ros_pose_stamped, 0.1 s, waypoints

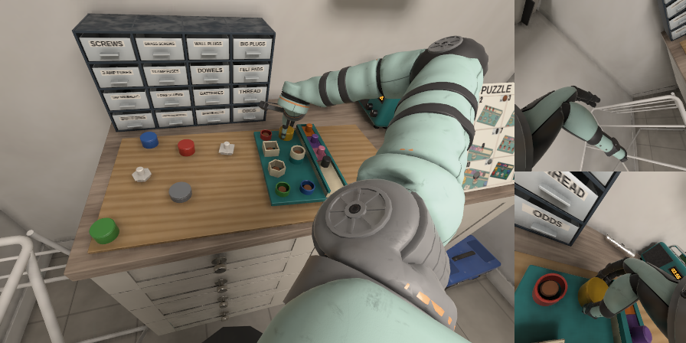R 384 -635 48, 8 0 -100, 28 -96 3, 41, tips 12 11 105, 20 64 105, 5 65 105. L 480 202 369, 0 0 -100, -100 0 0, 81, tips 13 10 103, 18 -89 104, 3 -90 105. Base. Head -52 42. Camera 94 -66 491, 39 -58 -71, -78 -62 8
right_pose: {position: {x: 0.3840, y: -0.6346, z: 0.0478}, orientation: {x: 0.989, y: 0.141, z: 0.041, w: 0.007}}
right_gripper: {position: 0.0406}
right_thumb: {thumb_x: 0.0123, thumb_y: 0.0111, thumb_z: 0.1046}
right_index: {index_x: 0.0202, index_y: 0.0639, index_z: 0.1052}
right_middle: {middle_x: 0.0049, middle_y: 0.0647, middle_z: 0.1051}
left_pose: {position: {x: 0.4804, y: 0.2020, z: 0.3690}, orientation: {x: 0.708, y: -0.707, z: 0.000, w: 0.000}}
left_gripper: {position: 0.0806}
left_thumb: {thumb_x: 0.0127, thumb_y: 0.0103, thumb_z: 0.1033}
left_index: {index_x: 0.0178, index_y: -0.0890, index_z: 0.1043}
left_middle: {middle_x: 0.0034, middle_y: -0.0895, middle_z: 0.1052}
base: {forward: 0.0000, left: 0.0000, turn_left: 0.000}
head: {pan: -0.899, tilt: 0.738}

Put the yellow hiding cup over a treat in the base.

right_pose: {position: {x: 0.3842, y: -0.6348, z: 0.0465}, orientation: {x: 0.989, y: 0.142, z: 0.036, w: 0.009}}
right_gripper: {position: 0.0387}
right_thumb: {thumb_x: 0.0124, thumb_y: 0.0103, thumb_z: 0.1044}
right_index: {index_x: 0.0200, index_y: 0.0648, index_z: 0.1051}
right_middle: {middle_x: 0.0049, middle_y: 0.0657, middle_z: 0.1051}
left_pose: {position: {x: 0.4803, y: 0.2019, z: 0.3691}, orientation: {x: 0.707, y: -0.707, z: 0.000, w: 0.001}}
head: {pan: -0.897, tilt: 0.737}
